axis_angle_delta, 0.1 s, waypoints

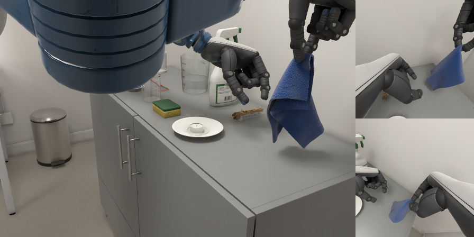R 725 -446 268, 0 12 -99, 99 12 2, 0, tips 22 55 175, 24 78 176, 9 64 89, -14 61 80, -31 59 72. L 727 -293 128, -1 -64 -77, -100 7 -5, 23, tips 21 -35 177, 21 -98 178, 9 -62 105, -14 -57 93, -30 -55 85. Camera 133 -970 412, 44 82 -37, 88 -47 0

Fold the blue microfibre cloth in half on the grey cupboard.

right position: 0.0 0.1 -0.1; rotation: -0.47 -0.83 0.31 0.4; thumb: 0.0 0.9 -0.3; index: 0.1 -0.7 -0.2; middle: 0.0 0.0 0.0; ring: 0.0 0.0 0.0; little: 0.1 0.0 0.0
left position: -0.1 0.0 0.1; gripper: 2.3; thumb: 0.0 0.0 -0.1; index: 0.0 0.0 0.0; middle: 0.0 0.0 0.0; ring: 0.0 0.0 0.0; little: 0.0 0.0 0.0
